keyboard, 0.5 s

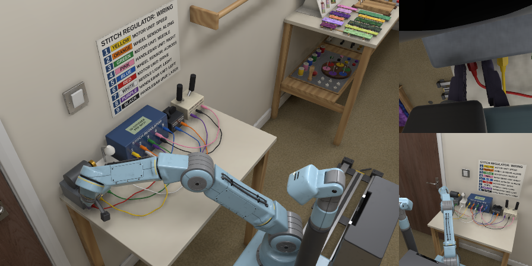R -390 1056 789, -28 94 20, 59 0 81, 20. Base. Camera 1939, 0 67 74, 100 1 0

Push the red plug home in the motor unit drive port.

> a1 f2 w1 x20
